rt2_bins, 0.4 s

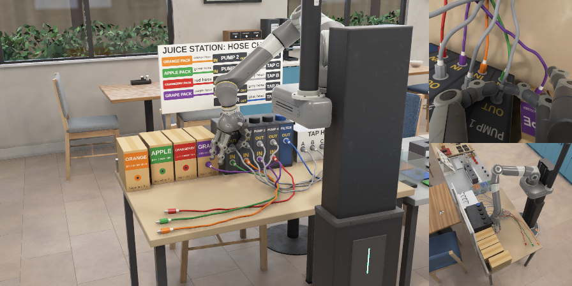R 570 147 920, 13 -17 -98, -25 95 -20, 7, tips 0 -16 157, 30 96 176, 0 14 161, -30 96 176. Base. Camera -1181 764 1508, 92 -28 -29, -30 -96 -2

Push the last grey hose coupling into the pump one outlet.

0 128 128 128 128 128 128 207 128 111 134 128 145 117 128 154 137 128 144 118 128 128 128
